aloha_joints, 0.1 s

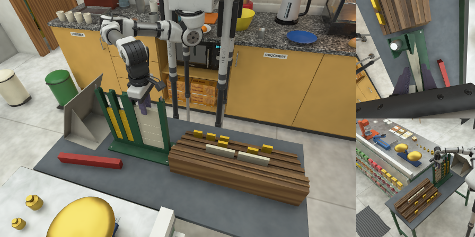R joints 59 104 -79 106 -74 96 -41, 709 -31 263, 0 0 -100, 100 0 0, 26. Torso joints 685. Base. Camera 1222 302 803, -65 -27 -71, -32 95 -6
[1.023, 1.811, -1.383, 1.846, -1.288, 1.682, -0.709, 0.24, 0.685, 0.000, 0.000, 0.000]

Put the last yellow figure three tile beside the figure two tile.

[1.021, 1.828, -1.364, 1.831, -1.268, 1.699, -0.714, 0.24, 0.685, 0.000, 0.000, 0.000]
